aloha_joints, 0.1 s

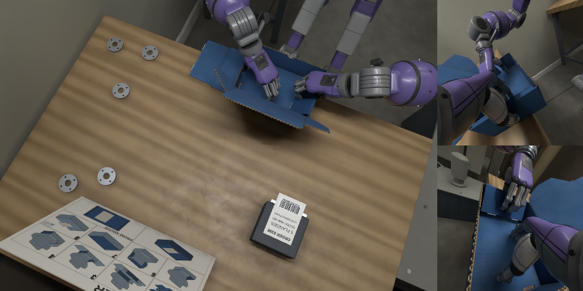R joints 66 43 -44 114 68 -69 -14, 458 -82 817, -3 4 -100, 43 90 2, 81, tips 15 -3 124, 21 92 126, 4 94 125, -13 94 122. L joints 74 43 -49 113 83 -71 -32, 437 60 849, 0 -7 -100, -8 99 -7, 40, tips 15 -21 124, 21 -75 126, 4 -77 125, -13 -73 122. Torso joints 368. Base. Camera 963 47 1792, -25 -15 -96, -49 87 -1
[1.299, 0.752, -0.855, 1.976, 1.449, -1.244, -0.558, 0.42, 0.015, -0.021, 0.124, 0.021, -0.075, 0.126, 0.004, -0.077, 0.125, -0.013, -0.073, 0.122, 1.155, 0.751, -0.765, 1.988, 1.186, -1.206, -0.241, 0.84, 0.015, -0.003, 0.124, 0.021, 0.092, 0.126, 0.004, 0.094, 0.125, -0.013, 0.094, 0.122, 0.368, 0.000, 0.000, 0.000]

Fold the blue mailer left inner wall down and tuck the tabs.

[1.309, 0.746, -0.864, 1.972, 1.436, -1.258, -0.549, 0.39, 0.015, -0.023, 0.124, 0.021, -0.074, 0.126, 0.004, -0.075, 0.125, -0.013, -0.072, 0.121, 1.131, 0.753, -0.765, 1.971, 1.192, -1.177, -0.269, 0.68, 0.015, 0.004, 0.124, 0.021, 0.092, 0.126, 0.004, 0.093, 0.126, -0.013, 0.095, 0.122, 0.368, 0.000, 0.000, 0.000]
